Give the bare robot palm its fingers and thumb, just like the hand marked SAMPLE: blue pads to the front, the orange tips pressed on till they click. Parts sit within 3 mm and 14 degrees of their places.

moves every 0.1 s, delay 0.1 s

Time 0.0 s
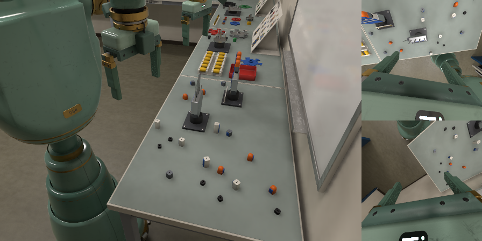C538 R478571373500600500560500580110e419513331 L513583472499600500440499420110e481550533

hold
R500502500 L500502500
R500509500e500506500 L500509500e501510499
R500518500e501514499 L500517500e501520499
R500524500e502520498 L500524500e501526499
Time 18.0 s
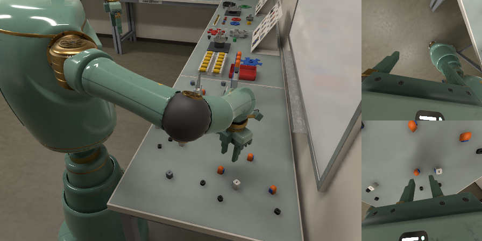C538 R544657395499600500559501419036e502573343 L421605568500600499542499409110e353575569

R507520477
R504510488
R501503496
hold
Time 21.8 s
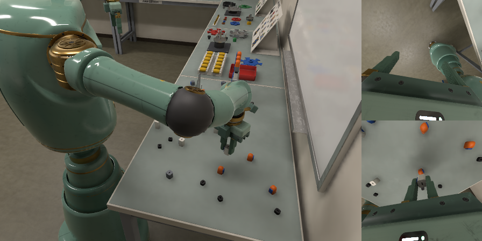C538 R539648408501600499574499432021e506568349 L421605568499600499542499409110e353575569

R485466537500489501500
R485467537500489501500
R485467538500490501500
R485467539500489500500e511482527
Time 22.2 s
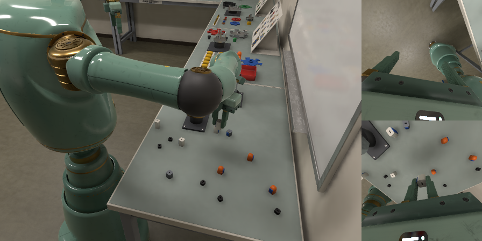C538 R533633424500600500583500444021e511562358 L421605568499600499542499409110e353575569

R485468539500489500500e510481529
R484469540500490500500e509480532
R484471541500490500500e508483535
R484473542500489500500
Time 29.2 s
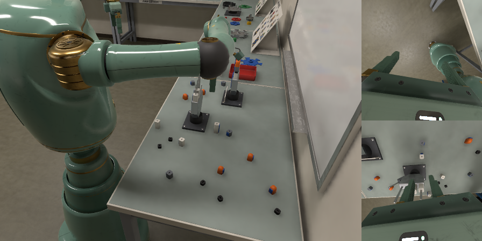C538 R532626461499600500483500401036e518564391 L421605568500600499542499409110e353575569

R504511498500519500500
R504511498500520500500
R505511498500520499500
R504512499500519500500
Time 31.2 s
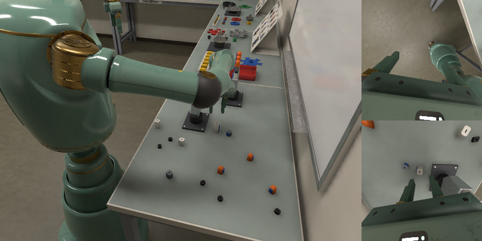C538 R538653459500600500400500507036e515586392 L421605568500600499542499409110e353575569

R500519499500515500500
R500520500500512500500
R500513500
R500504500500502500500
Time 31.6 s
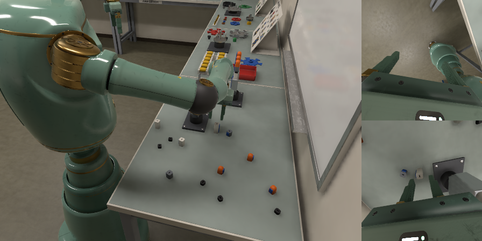C538 R538661459500600500403500525036e514591393 L421605568500600499542499409110e353575569

hold
hold
hold
R502511499
R504522498
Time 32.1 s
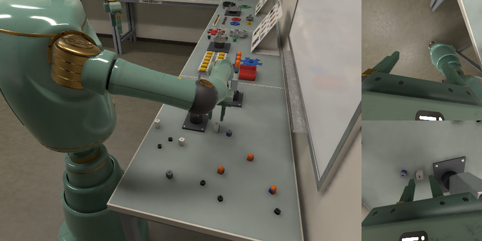C538 R538662459500600500403500525036e514592393 L421605568500600499542499409110e353575569

R503525498500501500500
R502521499
R501517500
R500512500
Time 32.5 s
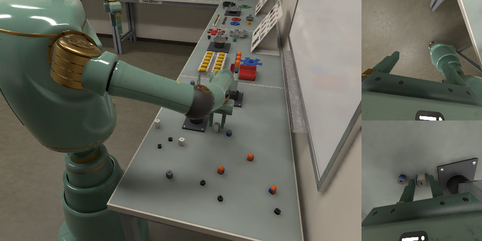C538 R540672458499600500403499526036e512597395 L421605568500600499542499409110e353575569

R500506500
R500502499
hold
R500500499500500499464
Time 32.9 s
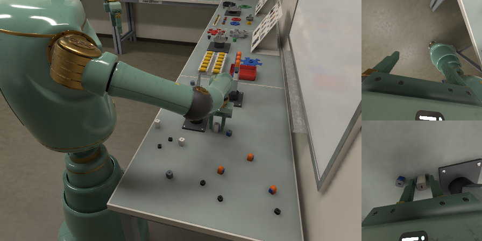C538 R540674458500600500403500525036e511598396 L421605568500600499542499409110e353575569

hold
hold
R499499500
hold
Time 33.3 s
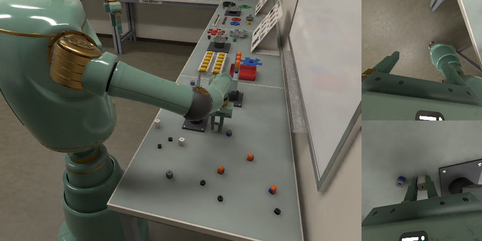C538 R540674458500600500403500525022e511598395 L421605568500600499542499409110e353575569

hold
hold
R500488501500498500500
R501477502500495500500
R501474503500490500500
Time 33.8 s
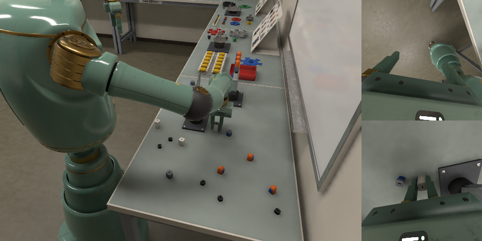C538 R540670459501600500403501523022e512595395 L421605568500600499542499409110e353575569

R500478505500484500500
R500481505500481500500
R501484505500481501500
R501486504500481500500
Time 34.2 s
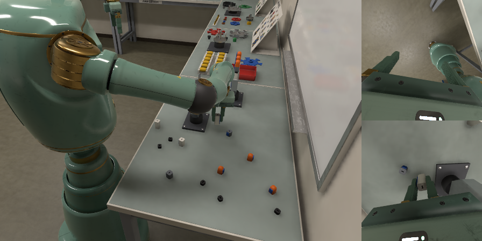C538 R540661461500600500400500500022e514590395 L421605568500600499542499409110e353575569

R501486505500481500500
R501486505500480500500
R500486505500481500500
R500487505499481500500
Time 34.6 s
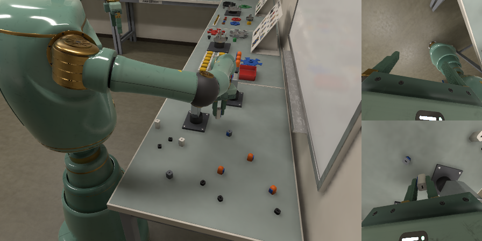C538 R541656463500600500404500472022e515586397 L421605568500600499542499409110e353575569

R501486505500481500500
R501487505500481500500
R501487505500481500500
R500486505500481500500
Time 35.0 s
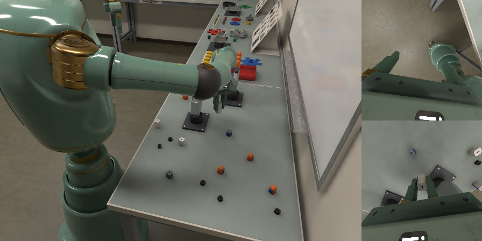C538 R541650465500600500416500446022e516581399 L421605568500600499542499409110e353575569

R500485505500481500500
R499486504500481500500
R499486503500481500500
R499486503500481500500
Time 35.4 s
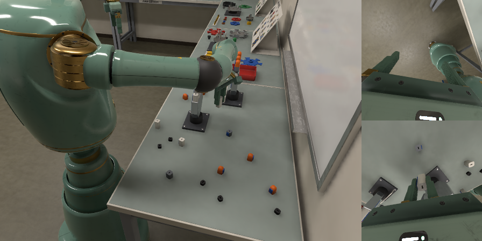C538 R541644467499600500435500424022e517576401 L421605568500600499542499409110e353575569

R499486503500481499500
R498486503500481500500
R497486503499481500500
R497486502499481500500
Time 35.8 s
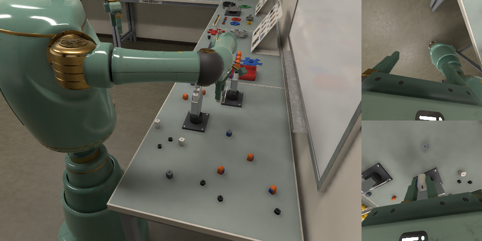C538 R540638469500600500459500409022e517572402 L421605568500600499542499409110e353575569

R496486502500480500500
R497485501500480500500
R497486501500481500500
R495486501500481500500
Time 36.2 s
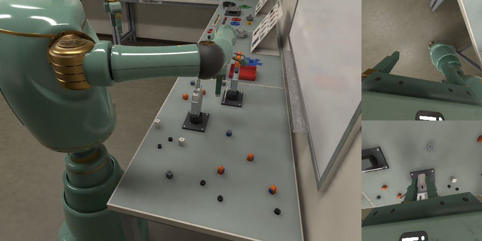C538 R539632469500600500487500401022e517567402 L421605568500600499542499409110e353575569

R495486500500481500500
R495485500500481500500
R495486500500481501500
R495487499500481500500
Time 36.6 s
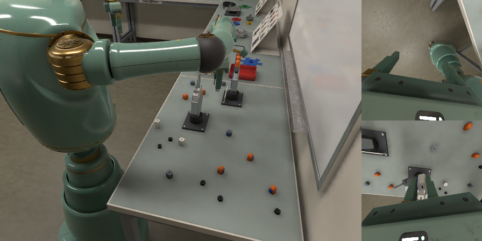C538 R537626470500600500516500401022e517563401 L421605568500600499542499409110e353575569

R494487499500481500500
R494486499500481500500
R493487500500481500500
R493487501500481500500
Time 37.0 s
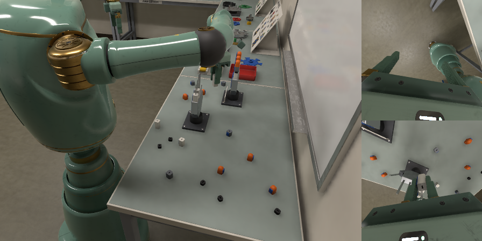C538 R534621470500600500543500410022e517558400 L421605568500600499542499409110e353575569

R492487501499481500500
R492488502499481500500
R492489503500481500500
R491490504500481501500
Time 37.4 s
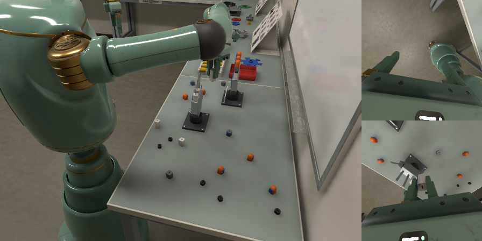C538 R531616471500600499567499426022e516554401 L421605568500600499542499409110e353575569

R490490504500481500500
R490491505500481500500
R490492507500481500500
R488493509500481500500
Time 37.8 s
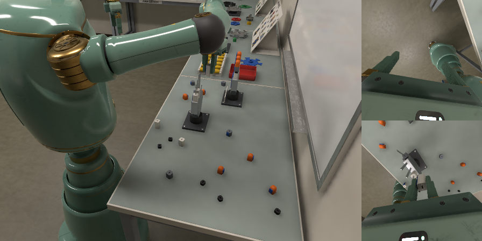C538 R527612473500600500585500448022e515551403 L421605568500600499542499409110e353575569

R487494510500481500500
R485495513500485500500
R484496514500489500500
R489498510
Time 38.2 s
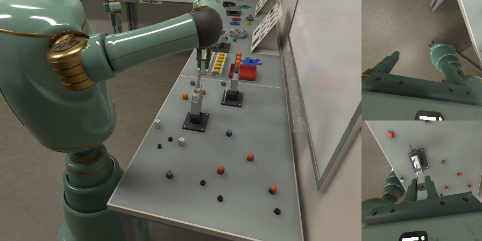C538 R521610478500600499596500470022e514549407 L421605568500600499542499409110e353575569

hold
hold
hold
R500499500500499500500
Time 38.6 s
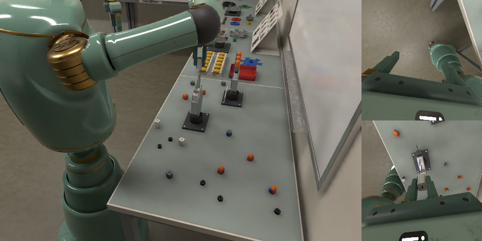C538 R520609480500600500596500473022e514549408 L421605568500600499542499409110e353575569

hold
hold
R499500499
hold
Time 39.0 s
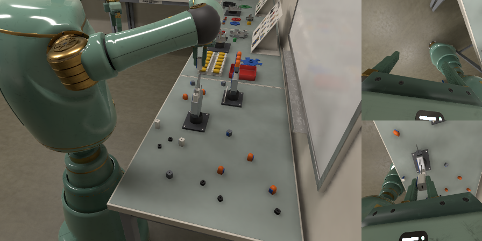C538 R520609480500600499597500474022e514549408 L421605568500600499542499409110e353575569

hold
R500506500
R499512500500500501500
R499514499
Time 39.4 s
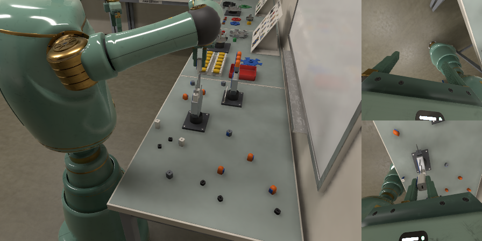C538 R519612480500600499597500474022e514551409 L421605568500600499542499409110e353575569

R499512499
R499511500
R500508500
R500505500
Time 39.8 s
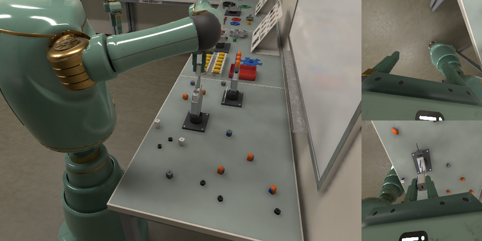C538 R519617480499600499597500474022e515553409 L421605568500600499542499409110e353575569

hold
hold
hold
R500506499
R500515499
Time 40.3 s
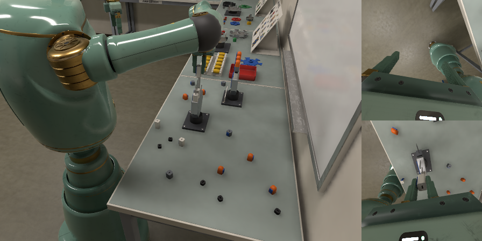C538 R519618480500600499597500474022e515554409 L421605568500600499542499409110e353575569

R500524500
R499529500
R499531500
R499530500
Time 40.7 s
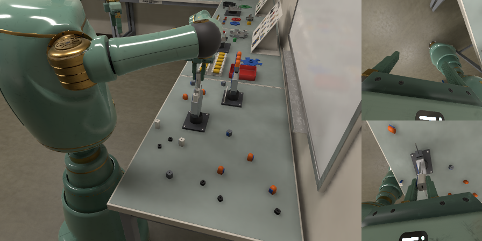C538 R519629480499600499597500474022e515561410 L421605568500600499542499409110e353575569

R499525500
R499518499501500500514
R499510499
hold
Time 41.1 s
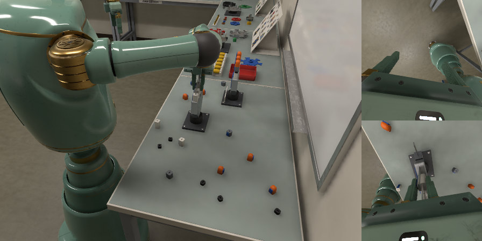C538 R519638479500600499597500474036e515566410 L421605568500600499542499409110e353575569

hold
hold
hold
R500488500
R500475500
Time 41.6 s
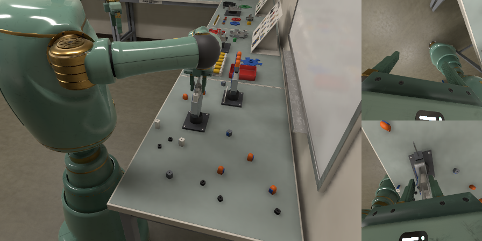C538 R519637480500600500597500474036e515565410 L421605568500600499542499409110e353575569

R500463500
R499458499
R492461499499503500500
R484470498499507500500
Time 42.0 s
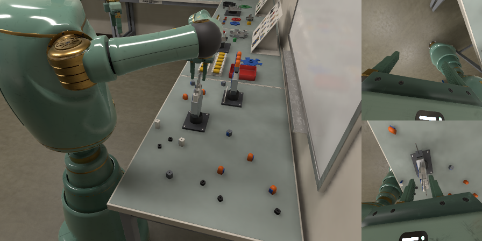C538 R518621479500600500596500472036e515556408 L421605568500600499542499409110e353575569

R477483498500512500500
R473494497500516500500
R472505498500518501500
R474512500500518501500
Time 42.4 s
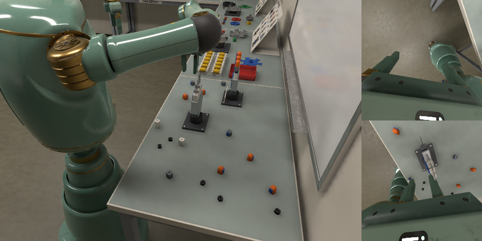C538 R508617479500600500588500452036e515554408 L421605568500600499542499409110e353575569

R477517503500518501500
R480520504500519500500
R483523504500519500500
R485524503500518500500
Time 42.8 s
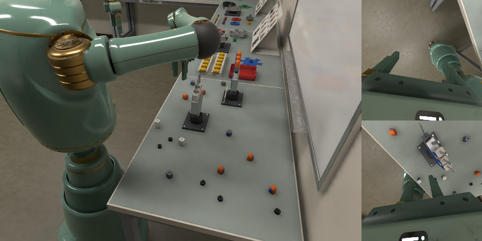C538 R499626480500600500571500430036e515561411 L421605568500600499542499409110e353575569

R485524500501518500500
R484523497501519500500
R483522494500519500500
R482521493500518500500
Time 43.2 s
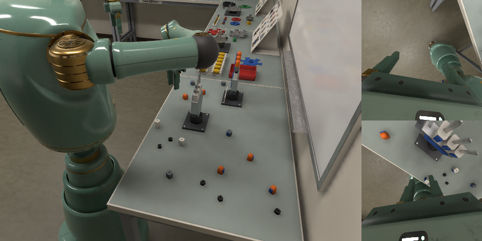C538 R492636479500600500549500413036e515569412 L421605568500600499542499409110e353575569

R482520490500518500500
R482519488500519501500
R482518486500519501500
R482518486500518500500
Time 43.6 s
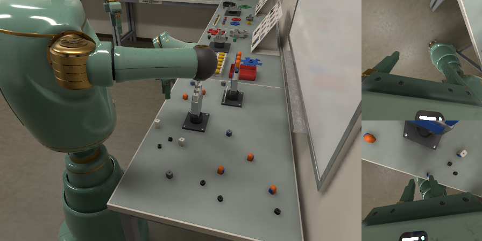C538 R485645475499600500524500403036e515577410 L421605568500600499542499409110e353575569

R483518486500518500500
R484519486500519500500
R485521486500519500500
R485524488500517500500
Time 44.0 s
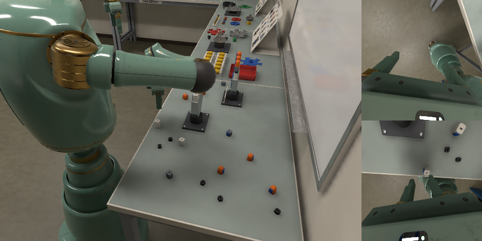C538 R478653469500600500496500400036e514586407 L421605568500600499542499409110e353575569

R489525491500513500500
R492523494500508500500
R496514497
hold
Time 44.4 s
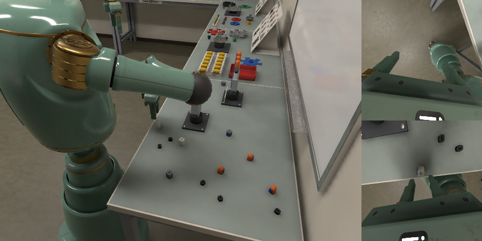C538 R475663466500600500483500401036e511593406 L421605568500600499542499409110e353575569

hold
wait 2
R500500500500504500500
R501500500500508500500
R503500500500506500500
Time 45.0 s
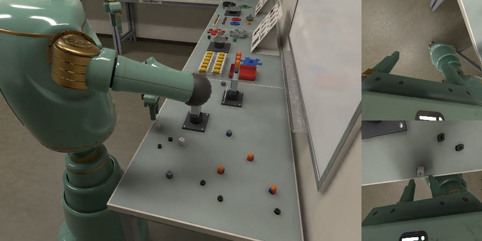C538 R475663466500600500479500402036e511594406 L421605568500600499542499409110e353575569

R506501500500503500500
R505509500500507500500
R503518500500511500500
R501521500500510500500
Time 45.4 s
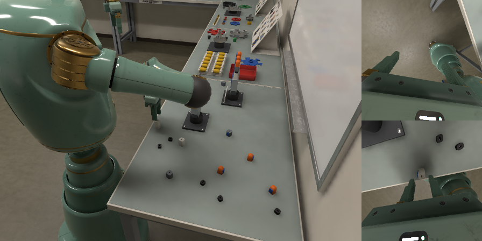C538 R477665466500600500470500405036e510597404 L421605568500600499542499409110e353575569

R501519500500507500500
R500515500
R500511500501501500500
hold
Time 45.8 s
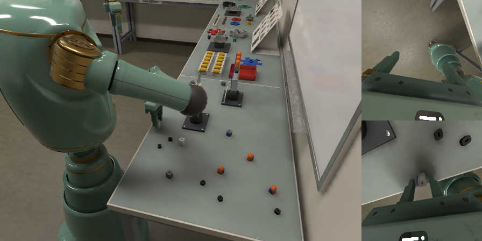C538 R477673466500600500462500408036e508602404 L421605568500600499542499409110e353575569

R500501500
hold
R500500500500500500464
hold
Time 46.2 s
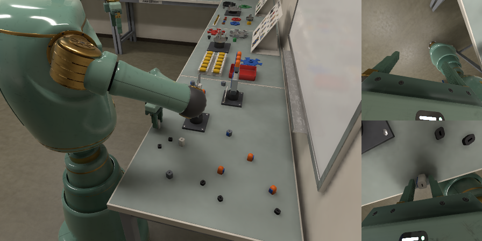C538 R477674466500600500461500408027e508602404 L421605568500600499542499409110e353575569

hold
hold
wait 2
R500488500500499500500
R502476501500497500500
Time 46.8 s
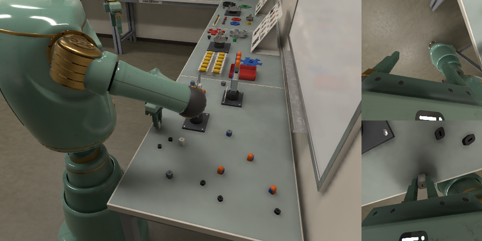C538 R477672466500600500462500408021e509601404 L421605568500600499542499409110e353575569

R506469502500492500500
R509468503500486500500
R510469504499482500500
R511472505499482500500
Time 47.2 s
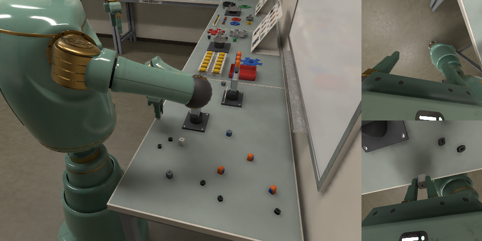C538 R480659468500600500479500402021e513591405 L421605568500600499542499409110e353575569

R511474505500482500500
R512475505500481500500
R512475505500481500500
R513476505500482499500
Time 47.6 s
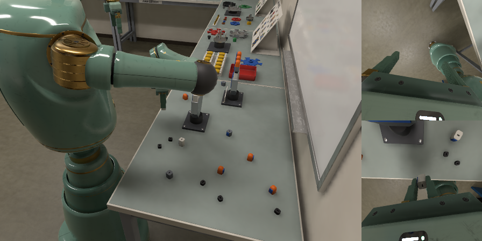C538 R485648470499600500507500400021e515581406 L421605568500600499542499409110e353575569

R513476505500482499500
R513476505500481500500
R513476506500482500500
R514476506499482500500
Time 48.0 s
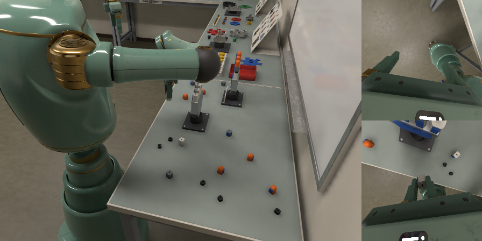C538 R491638473500600500534500406021e516572406 L421605568500600499542499409110e353575569

R514476506499482500500
R514476506500482500500
R514477506500481500500
R514477506500481500500
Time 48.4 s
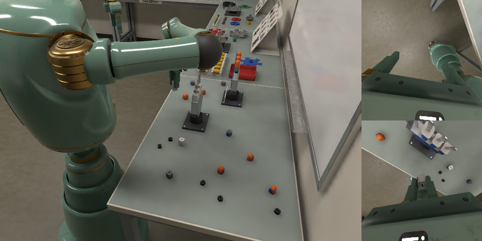C538 R497628475499600500558500419021e516563407 L421605568500600499542499409110e353575569

R515477506500482499500
R516477507500482499500
R516478507500481500500
R517479507500481500500
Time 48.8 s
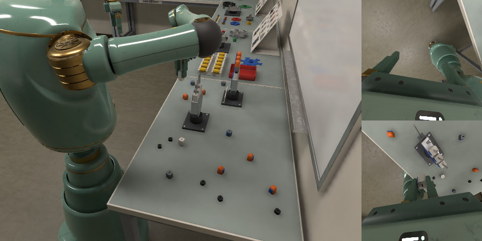C538 R504618478500600500578500438021e515555408 L421605568500600499542499409110e353575569

R519481508500482500500
R520483509500482499500
R523486510500481499500
R526490511500482500500
